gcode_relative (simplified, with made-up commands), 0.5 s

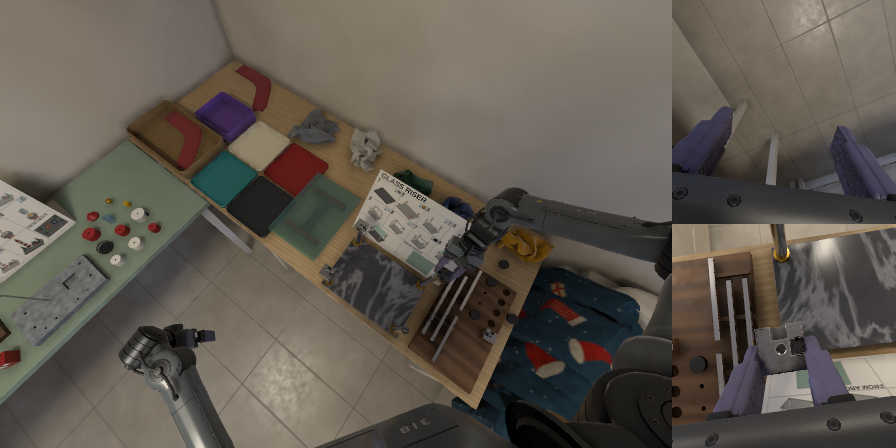R 271 -394 235, -28 35 -89, 77 64 1, 40. L 305 395 204, 0 0 -100, 0 100 0, 94. Base. Head -17 68. Camera 215 -17 1027, 37 -11 -92, -30 -96 0

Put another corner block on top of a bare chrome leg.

T1 G91 G1 X7.2 Y5.1 Z-10.7 A0.2 B0.7 C-1.6 S27.7
